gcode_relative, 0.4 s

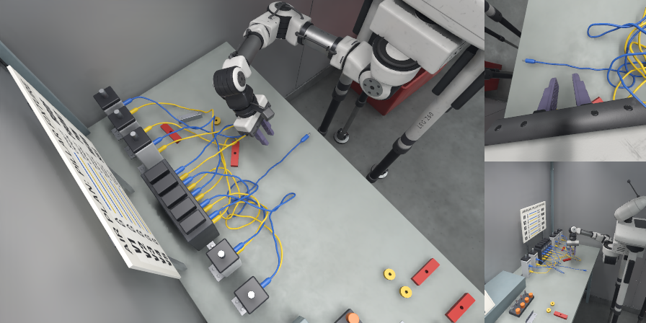R 575 -108 1013, -18 46 -87, 92 38 1, 26. Base. Camera 885 192 1846, -23 -32 -92, -76 64 -3

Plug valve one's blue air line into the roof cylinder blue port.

G91 G1 X-69.0 Y22.4 Z-15.5 A0.3 B-0.2 C35.7 S26.5
